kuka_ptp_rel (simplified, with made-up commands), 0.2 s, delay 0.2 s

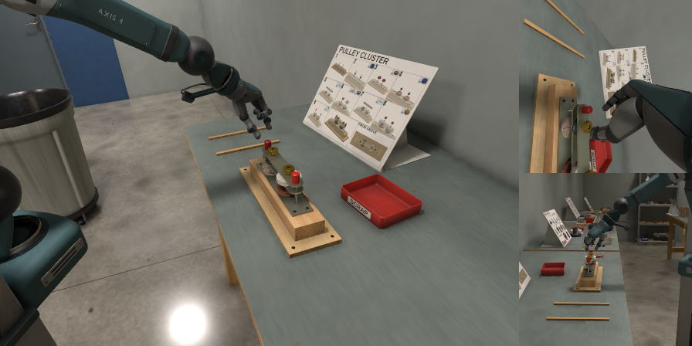R joints 49 12 110 13 -39, 425 -431 175, -14 -41 -90, 95 -32 0, 24, tips 15 20 124, 15 74 125, 6 44 75. Torso joints 580. Base. Camera -321 -594 505, 84 20 -51, 19 -98 -7

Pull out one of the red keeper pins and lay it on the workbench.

PTP_REL {A1 -0.86, A2 -0.13, A3 1.95, A4 -3.73, A5 -3.11}
GRIP(24.7)
